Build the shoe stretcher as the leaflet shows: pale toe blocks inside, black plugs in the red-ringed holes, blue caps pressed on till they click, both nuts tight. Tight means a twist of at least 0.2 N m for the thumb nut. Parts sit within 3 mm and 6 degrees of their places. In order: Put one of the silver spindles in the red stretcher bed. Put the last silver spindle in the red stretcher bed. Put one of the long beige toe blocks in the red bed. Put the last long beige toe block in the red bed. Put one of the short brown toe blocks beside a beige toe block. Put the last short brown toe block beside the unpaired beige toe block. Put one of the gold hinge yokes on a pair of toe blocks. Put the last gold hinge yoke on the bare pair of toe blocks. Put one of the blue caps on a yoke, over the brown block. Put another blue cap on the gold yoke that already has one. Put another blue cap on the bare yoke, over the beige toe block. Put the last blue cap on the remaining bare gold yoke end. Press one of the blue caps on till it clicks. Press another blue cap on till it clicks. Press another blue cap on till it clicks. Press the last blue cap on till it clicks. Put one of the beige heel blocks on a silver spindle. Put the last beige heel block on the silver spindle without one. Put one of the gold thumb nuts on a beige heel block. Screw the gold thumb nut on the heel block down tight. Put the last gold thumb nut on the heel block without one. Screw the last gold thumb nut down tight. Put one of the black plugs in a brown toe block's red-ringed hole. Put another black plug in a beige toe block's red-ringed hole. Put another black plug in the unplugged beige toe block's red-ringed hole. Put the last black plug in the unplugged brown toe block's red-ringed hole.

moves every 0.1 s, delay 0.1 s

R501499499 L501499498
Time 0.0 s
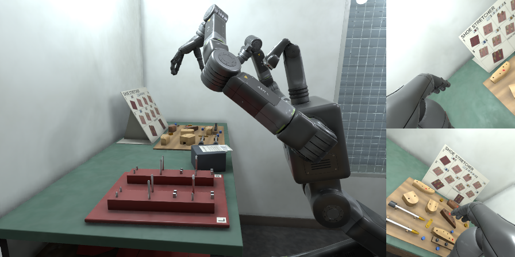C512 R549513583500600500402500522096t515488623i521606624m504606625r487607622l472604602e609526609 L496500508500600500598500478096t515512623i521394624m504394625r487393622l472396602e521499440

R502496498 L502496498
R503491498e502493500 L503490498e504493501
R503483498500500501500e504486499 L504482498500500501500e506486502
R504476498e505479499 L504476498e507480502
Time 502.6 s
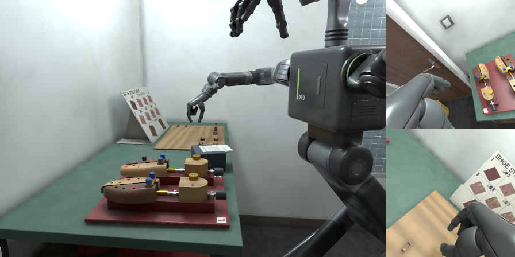C512 R504558562499600499400499493013t515527625i515567625m507544574r490540566l479539560e596506599 L537479393500600500597500526096t515512623i521394624m504394625r487393622l472396602e595466337

R521501555e536514496
R521501555500498500500
R521502554501498500500
R521502555501498500500
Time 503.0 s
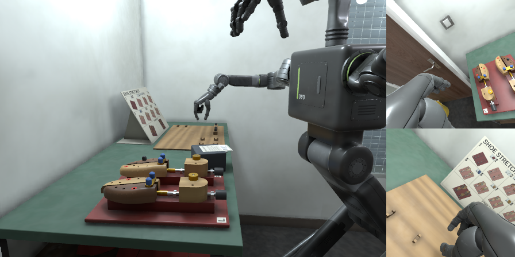C512 R512559584500600499400499491013t515527625i515567625m507544574r490540566l479539560e612511597 L537478393500600500597500526096t515512623i521394624m504394625r487393622l472396602e595465337

R521501555501498500500e516507496
R521501556500498500500e512509496
R522502555500498499500e507508497
R521501555e501504499
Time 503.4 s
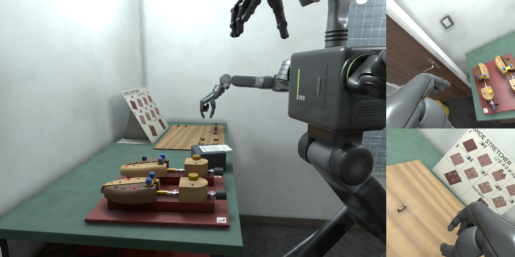C512 R521560607499600499401499489013t515527625i515567625m507544574r490540566l479539560e619514596 L537478393500600500597500526096t515512623i521394624m504394625r487393622l472396602e594466337

R521502555501498499500e497504500
R520501555501498500500
R520502554501498500500
R521506554501498500500
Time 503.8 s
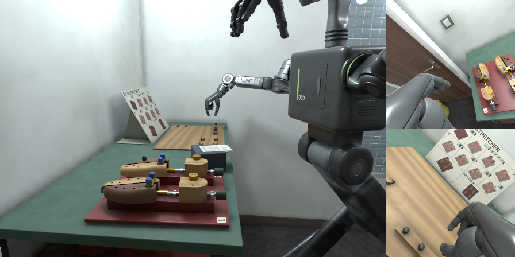C512 R529561629500600499401500486013t515527625i515567625m507544574r490540566l479539560e619516596 L537479393500600500597500526096t515512623i521394624m504394625r487393622l472396602e595466337

R520513552
R516520541501499499500
R510524526
R504519512501499500500
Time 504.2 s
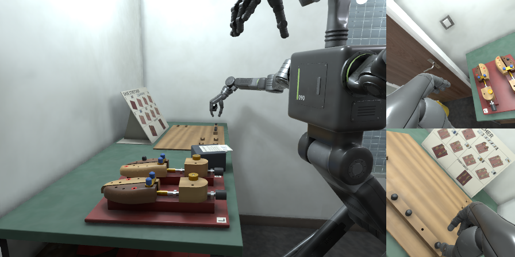C512 R536567648500600499401500484013t515527625i515567625m507544574r490540566l479539560e611515597 L537478393500600500597500526096t515512623i521394624m504394625r487393622l472396602e595466337

R501509504
hold
hold
hold
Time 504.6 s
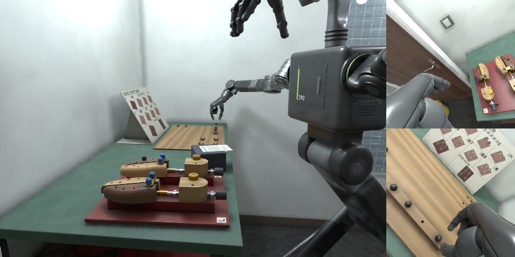C512 R537571650500600500401500483013t515527625i515567625m507544574r490540566l479539560e608516597 L537479393500600500597500526096t515512623i521394624m504394625r487393622l472396602e595466337

R499501499
R498510498
R496519497500500499500
R497522497
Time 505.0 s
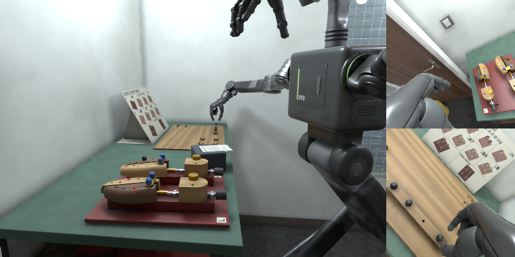C512 R537574650500600500401500484013t515527625i515567625m507544574r490540566l479539560e607516597 L537478393500600500597500526096t515512623i521394624m504394625r487393622l472396602e595466337

R498518498
R499510498
hold
hold
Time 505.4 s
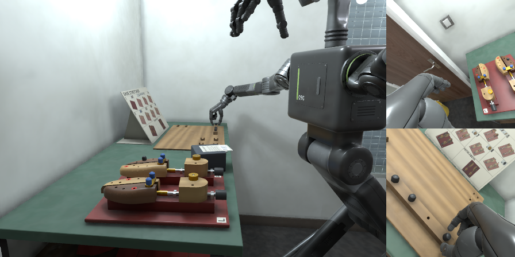C512 R536580649501600499401500484013t515527625i515567625m507544574r490540566l479539560e605518597 L537479393500600500597500526096t515512623i521394624m504394625r487393622l472396602e595466337

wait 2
Rt500504499i500498500
Rt500506499i500496500
Rt500506500i500496500
Ri500496500
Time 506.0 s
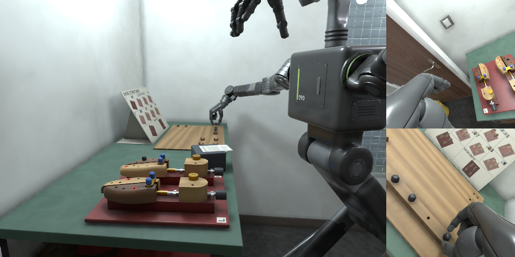C512 R536580649501600500401500484008t515531624i515564625m507544574r490540566l479539560e605518597 L537479393500600500596500526096t515512623i521394624m504394625r487393622l472396602e595466337

Rt500503500i500495500
Rt500505500
Rt500505500i501495500
Rt500503499i500497499
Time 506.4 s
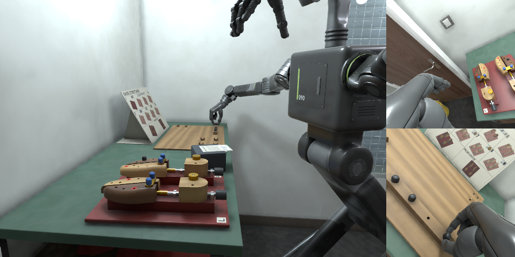C512 R536580649500600500401500484004t515533625i515561626m507544574r490540566l479539560e605518597 L537479393500600500597500526096t515512623i521394624m504394625r487393622l472396602e595466337

Rt501506498i501494498m500500497r500500498l500500498
Rr500500497l501500497
Rt501509498i501492498m500500497
R499495499m500500497r500500497l501501497
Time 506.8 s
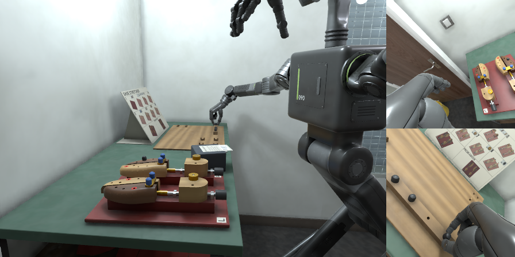C512 R536580649501600500401500484003t515534625i516560625m507544572r490540563l479539557e605518597 L537479393500600500597500526096t515512623i521394624m504394625r487393622l472396602e595466337

R499489499m500500497r500500497
R499476499
R499463498m500500497r500501498l500500498
R498451494
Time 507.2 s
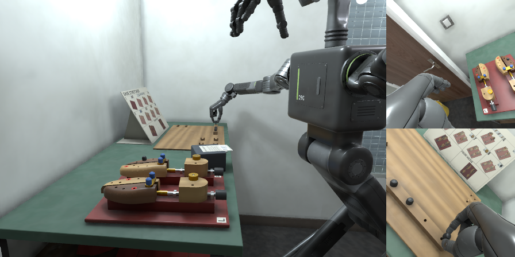C512 R536574649500600500401500484003t515534625i516560626m507544569r490540560l479540555e606517597 L537479393500600500597500526096t515512623i521394624m504394625r487393622l472396602e595466337

R496446489
R489453475500499500500m500500498r499501498l500501499
R483464461e514498499
R477479449500498500500e514502498
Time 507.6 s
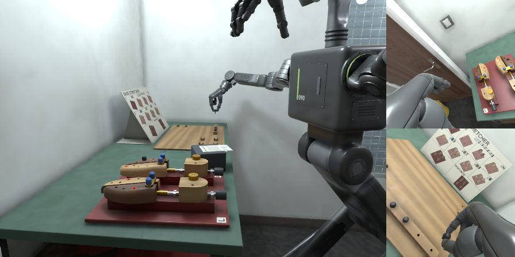C512 R534556643500600500401500483003t515534625i516560626m507544566r490542559l478541553e611512598 L537478393500600500596500526096t515512623i521394624m504394625r487393622l472396602e595466337

R476490444500498500500e511504498
R475498442500497500500e508504498
R475499443
R475500442499497500500
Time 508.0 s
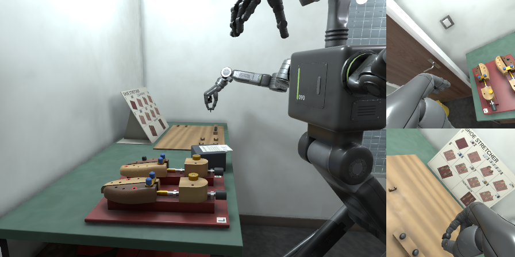C512 R525552622500600500402500480003t515534625i516560626m507544565r490542558l478541553e616513597 L537479393500600500596500526096t515512623i521394624m504394625r487393622l472396602e595466337

R475500443
R475500443500497500500
R475499443500498500500e486494503
R475499442500497500500e483496503
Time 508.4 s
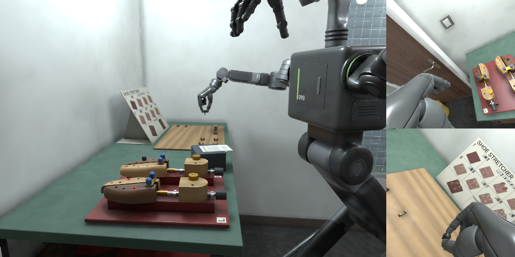C512 R515552599500600500403500477003t515534625i516560626m507544565r490542558l478541553e615511597 L537479393500600500596500526096t515512623i521394624m504394625r487393622l472396602e595466337

R475499442
R475500443500498500500
R475500443500498500500
R475500442499497500500
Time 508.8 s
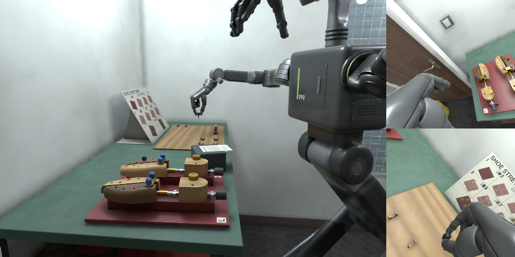C512 R506552577501600500403501474003t515534625i516560626m507544565r490542558l478541553e606508598 L537479393500600500596500526096t515512623i521394624m504394625r487393622l472396602e595466337

R476499443
R476499443500498501500
R475499443500497501500
R475500443
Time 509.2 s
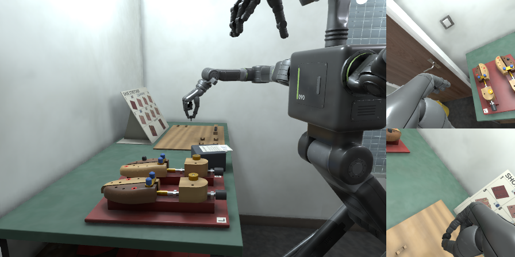C512 R496552555500600500404500471003t515534625i516560626m507544565r490542558l478541553e591503598 L537479393500600500596500526096t515512623i521394624m504394625r487393622l472396602e595466337

R476499443500498500500
R476499443500498500500
R476499444500497501500e449485478 Le501500500
R476500443
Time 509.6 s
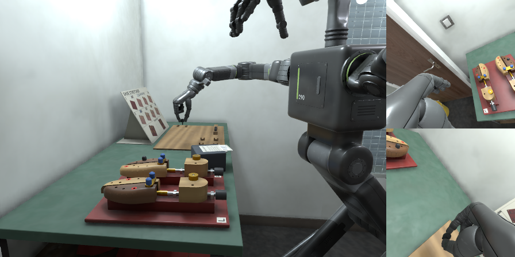C512 R487552532501600500405501468003t515534625i516560626m507544565r490542558l478541553e571498593 L537479393500600500596500526096t515512623i521394624m504394625r487393622l472396602e595466337

R476499444500498501500
R477499443500498500500
R476499444500497500500
R476499444e457493459
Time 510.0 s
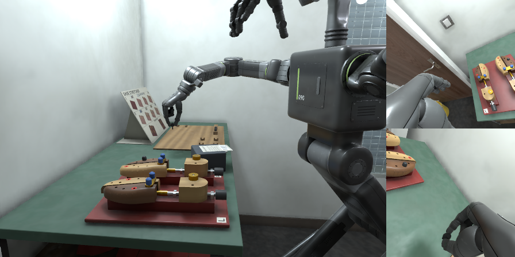C512 R477553510501600500406501465003t515534625i516560626m507544565r490542558l478541553e551493581 L537479393500600500597500526096t515512623i521394624m504394625r487393622l472396602e595465337

R476499444500498501500e460493456
R477499444500498501500e463495453
R477500444500497501500e467499452
R477499443e471500451
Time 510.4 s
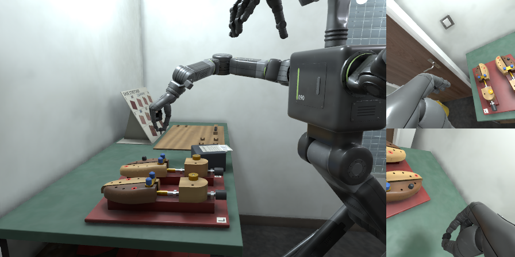C512 R468553487501600501408501462003t515534625i516560626m507544565r490542558l478541553e535490564 L537479393500600500596500526096t515512623i521394624m504394625r487393622l472396602e595465337

R477499445499498501500e474503449
R477499445499498501500e477504446
R477499445500497501500e481505444
R478500445e485508442
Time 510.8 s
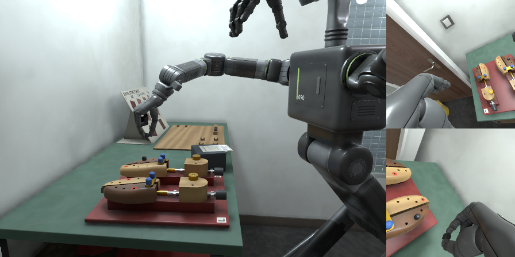C512 R458553465501600500409501459003t515534625i516560626m507544565r490542558l478541553e524491543 L536479393500600500597500526096t515512623i521394624m504394625r487393622l472396602e595465337

R477501445500498501500e488510437
R478509448500498501500e493516437
R480518455500498501500e498521440
R488525471
